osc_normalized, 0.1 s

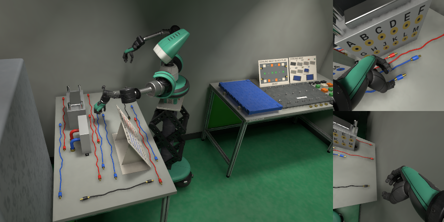R 415 -201 1204, 0 0 -100, 100 0 0, 28, tips 15 25 124, 21 68 125, 4 68 126, -12 69 122, -28 71 109. L 503 220 929, -7 -40 -91, -84 -47 27, 28, tips 15 -25 125, 24 -69 125, 6 -68 125, -10 -40 66, -22 -40 59. Base. Camera -251 1761 2093, 12 -82 -56, -98 -20 8

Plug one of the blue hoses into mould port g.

[0.000, 0.000, 0.000, 0.000, 0.000, 0.000, 0.42, 0.000, 0.000, 0.000, 0.000, 0.000, 0.000, 0.000, 0.000, 0.000, 0.000, 0.000, 0.000, 0.000, 0.000, 0.000, 0.000, 0.000, 0.000, 0.000, 0.000, 0.000, 0.41, 0.000, 0.000, 0.000, 0.000, 0.000, 0.000, 0.000, 0.000, 0.000, 0.000, 0.000, 0.000, 0.000, 0.000, 0.000, 0.000, 0.000, 0.000]
